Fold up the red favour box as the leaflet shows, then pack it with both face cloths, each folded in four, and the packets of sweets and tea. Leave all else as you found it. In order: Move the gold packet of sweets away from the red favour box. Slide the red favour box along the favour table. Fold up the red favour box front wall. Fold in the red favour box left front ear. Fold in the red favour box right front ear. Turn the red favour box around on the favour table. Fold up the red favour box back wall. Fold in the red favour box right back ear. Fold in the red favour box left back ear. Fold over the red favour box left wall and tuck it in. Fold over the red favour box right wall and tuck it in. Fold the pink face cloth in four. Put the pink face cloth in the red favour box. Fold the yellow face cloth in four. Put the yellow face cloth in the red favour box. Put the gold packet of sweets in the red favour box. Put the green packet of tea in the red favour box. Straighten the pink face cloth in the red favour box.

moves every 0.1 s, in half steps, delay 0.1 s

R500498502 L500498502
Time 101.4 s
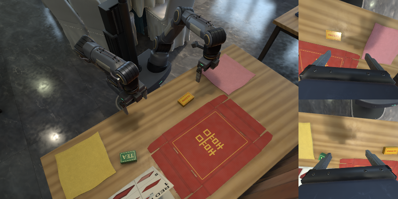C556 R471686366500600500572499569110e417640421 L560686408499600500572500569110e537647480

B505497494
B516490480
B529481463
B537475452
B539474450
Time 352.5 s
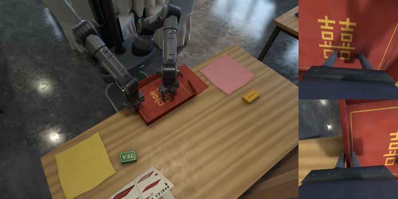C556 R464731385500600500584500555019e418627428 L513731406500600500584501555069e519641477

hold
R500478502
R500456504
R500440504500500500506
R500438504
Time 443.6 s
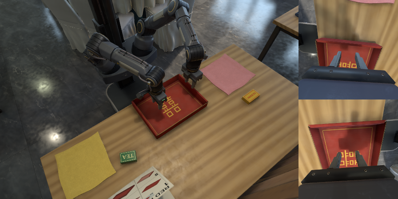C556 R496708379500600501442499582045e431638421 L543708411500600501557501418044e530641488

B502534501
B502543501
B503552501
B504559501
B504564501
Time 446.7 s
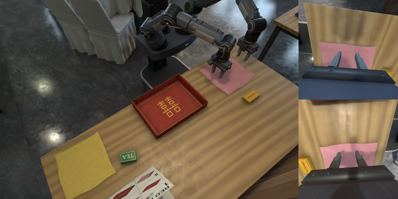C556 R586717432500600501442499581045e521641472 L631717464500600501558501418044e618643539

R498540504 L496542500
R496534502 L498536500
R498524502 L500526500
R498518502 L500520502
L500510502
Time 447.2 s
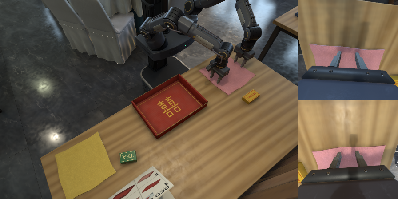C556 R586728432500600501442499582045e522643471 L630728463500600501557501418044e620646537

R498502502
hold
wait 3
L500496502
R500498502
hold
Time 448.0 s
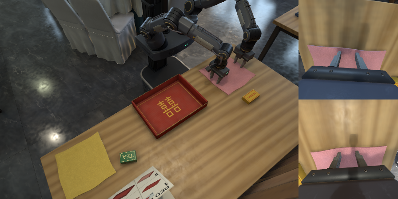C556 R586729432500600501442499582045e523644470 L630730463500600501557501418044e620647537

hold
hold
R498500500 L498500502
R498502498 L498504500
R498506498500502500500 L498506500
R498506498 L500506500
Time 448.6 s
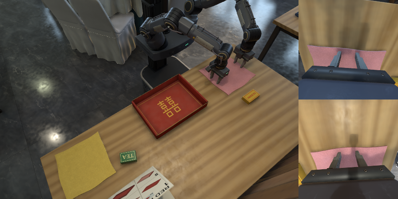C556 R586730432500600501442499582045e523644470 L630730463500600501557501418044e620647537

R498506500 L500504502
R498506502 L500506502
R498506502500500500497
R498506502
hold
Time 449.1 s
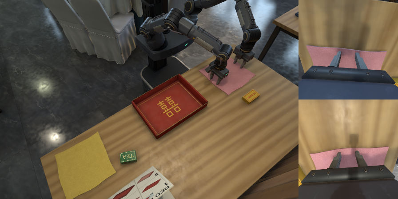C556 R586731432500600501443499582045e523644470 L630731463500600500557500418044e620647537

R498506502500500500496
hold
R500506500500500500503
hold
hold
hold
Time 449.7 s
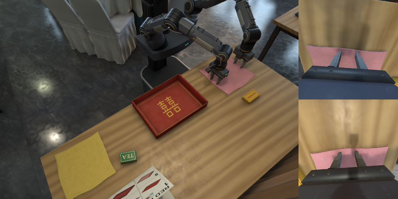C556 R586731432500600501443499582042e523645470 L630731463500600500557500418044e620648537

R498506502
hold
hold
R498506502500500500496 L498506502502498500496
R498504502
L500504502
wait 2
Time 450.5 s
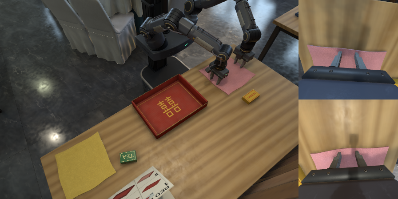C556 R586731432500600501443499582044e523645470 L630731463500600501558501418040e620648537

L498506502
R498506502500500500496 L498506502500500498496
hold
R498504502
hold
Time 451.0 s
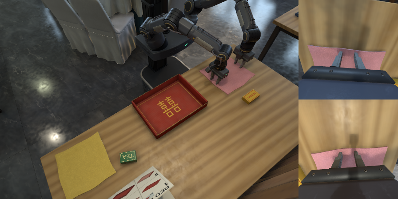C556 R586731432500600501443500582036e523645470 L630731463501600501558500418036e620647537

hold
L500504502
hold
hold
hold
L498506502
hold
R498506502
hold
hold
hold
R498504502
hold
L500504502
hold
R498506502
L498506502
hold
R498504502
hold
hold
R498506502
L498504502
hold
hold
R498504502 L498506502
hold
hold
hold
R498506502
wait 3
R498504502
hold
hold
R498506502
L500504502
hold
L498506502
R498504502
hold
hold
R498506502
hold
hold
R498504502500500500496 L498504502500500502496
hold
R498506502 L498506502
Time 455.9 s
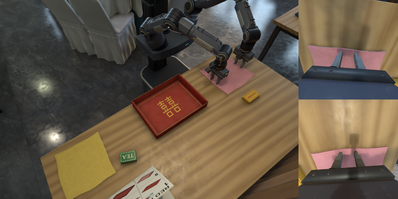C556 R586731432500600501443500582036e523644470 L630731463500600501558500418036e620648537

hold
L500506502500502500497
hold
hold
hold
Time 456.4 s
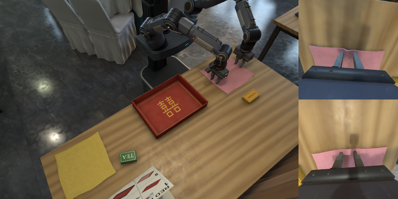C556 R586731432500600501443500582032e523644470 L630731463500600501557501418030e620648537

R498504500
hold
L498504502502500500505
R498506502
L498506502
hold
L498506502500500498505
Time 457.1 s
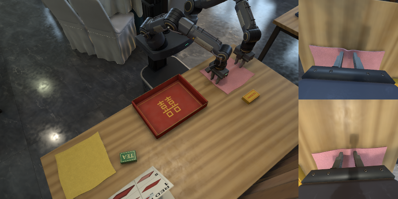C556 R586731432500600501443500582032e523644470 L630731463500600501557501418034e620648536

R498504500 L498506504500500500497
L498506504500500500500
hold
R498506502
hold
L500504502
R498504500
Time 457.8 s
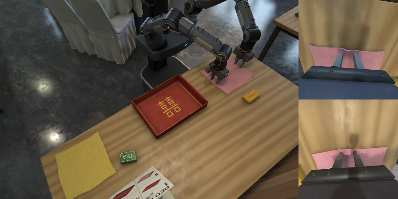C556 R586731432500600501443500582032e523644470 L630731463500600501557501418032e620648537

L498506502
hold
hold
R498506502
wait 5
R498504500
hold
hold
L500504502
R498506502
L498506502
hold
hold
R498504500
hold
hold
R498506502
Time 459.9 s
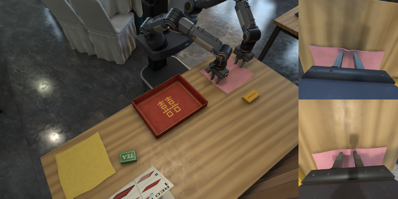C556 R586731432500600501443500582032e523644470 L630731463500600501557501418031e620648537

hold
hold
hold
R498504500
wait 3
R498506502500500500496 L498504502500500500496
hold
L500506502
hold
R500504500500500500497
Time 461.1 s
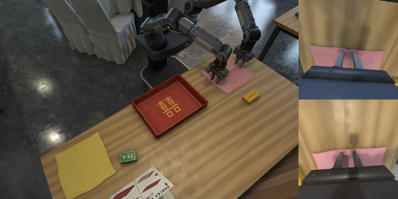C556 R586731432500600501443500582029e523644470 L630731463500600501557500418028e620648537

hold
R500506500500500500497 L498504502500500500496
hold
R498504502 L498506502
hold
R498506502498498500496 L498506502500500500496
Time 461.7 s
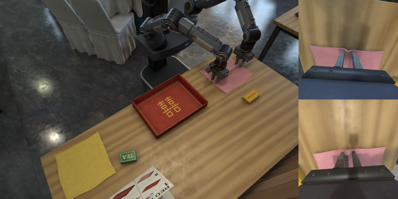C556 R586731432500600501443499582023e523645470 L630731463500600501557500418024e620648537

hold
R498504500500500500500
L500504502
R500506500500500500496 L500504502502500500496
hold
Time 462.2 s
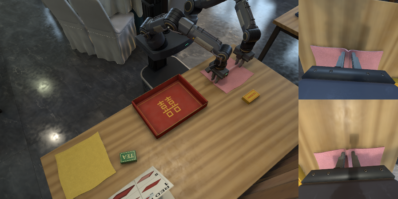C556 R586731432500600501443500582019e523644470 L630731463500600500557500418020e620647537

L498506502500500500497
R498504502
R498504502500500500496 L498506502500500500497
hold
hold
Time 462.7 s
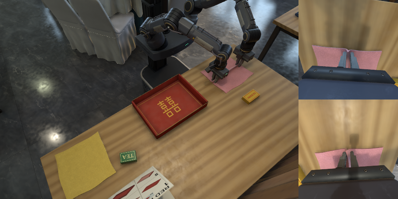C556 R586731432500600501443500582012e523644470 L630731463500600501557500418011e620648537

R500506500
R500506500500500500497 L500504502500500500497
hold
R498504502 L500506502
hold
R498504500500500500497 L498506502500500500497
hold
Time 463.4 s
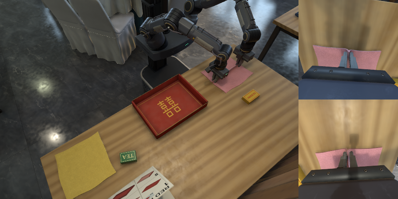C556 R586731432500600501443499582008e523644470 L630731463500600501558500418007e620648537

R500506500
L500504502
hold
R498504502 L500506502500500500506
hold
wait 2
